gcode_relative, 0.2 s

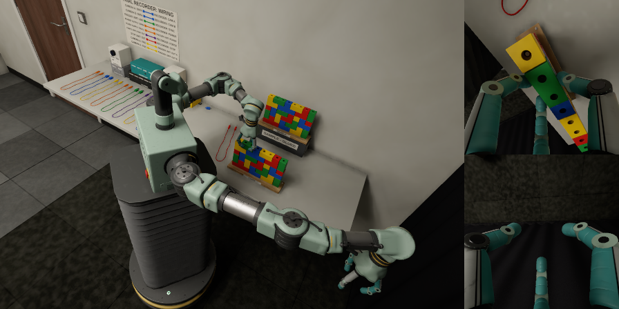R 451 -670 230, -14 0 -99, 99 1 -14, 68, tips 0 -42 147, 36 21 146, -37 21 146. L 440 61 194, 5 4 -100, 82 57 6, 36, tips 0 33 147, 19 -12 145, -20 -12 144. Base. Camera -114 -780 1069, 36 63 -69, 91 -40 10

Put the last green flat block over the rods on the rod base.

T1 G91 G1 X0.0 Y0.0 Z0.0 A0.0 B0.0 C0.0 S69.1
T2 G91 G1 X0.0 Y0.4 Z1.5 A0.0 B0.0 C0.0 S22.3
T2 M100 (thumb) 0.0 13.6 4.4
T2 M100 (index) -2.9 -8.5 1.0
T2 M100 (middle) 2.7 -8.3 1.1
